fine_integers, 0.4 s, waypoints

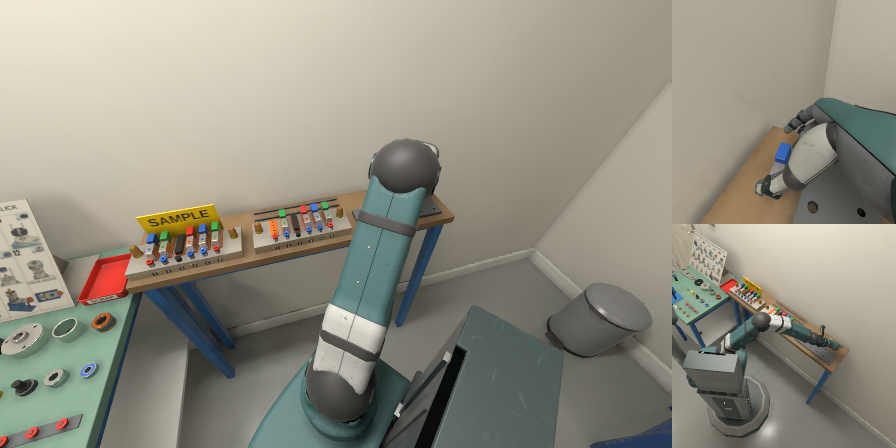R 241 -681 63, 60 -36 -72, -52 -86 0, 54, tips 15 0 124, 15 94 126, 6 43 74. Base. Head -53 44. Camera -10 107 600, 43 -57 -69, -80 -60 0
24118,-68129,6319,26382,-7341,10765,5370,1476,-21,12424,1492,9375,12550,614,4323,7398,0,0,0,-9239,7677

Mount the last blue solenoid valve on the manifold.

24127,-68166,3086,26330,-7263,10745,5418,1468,-7,12434,1507,9418,12512,580,4336,7356,0,0,-4,-9232,7674
